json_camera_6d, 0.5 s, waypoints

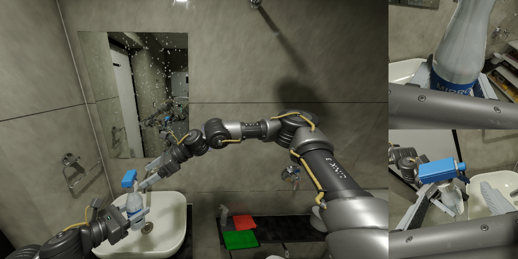R -166 161 458, -83 56 4, -15 -29 94, 88. L -200 289 487, 60 -7 79, 79 17 -59, 56. Base. Head -22 20. Camera 1625, 0 -94 -35
{"right": {"position": [-0.166, 0.161, 0.458], "rotation": [-0.538, -0.778, -0.324, -0.146, -0.293, 0.945], "gripper": 0.088}, "left": {"position": [-0.200, 0.289, 0.487], "rotation": [0.090, -0.983, -0.160, 0.793, 0.168, -0.586], "gripper": 0.056}, "base": [0.000, 0.000, 0.000], "head": [-0.383, 0.352]}

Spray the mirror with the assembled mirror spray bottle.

{"right": {"position": [-0.235, 0.159, 0.500], "rotation": [-0.540, -0.772, -0.335, -0.265, -0.223, 0.938], "gripper": 0.088}, "left": {"position": [-0.238, 0.270, 0.519], "rotation": [0.056, -0.994, -0.093, 0.864, 0.095, -0.495], "gripper": 0.048}, "base": [0.000, 0.000, 0.000], "head": [-0.382, 0.354]}
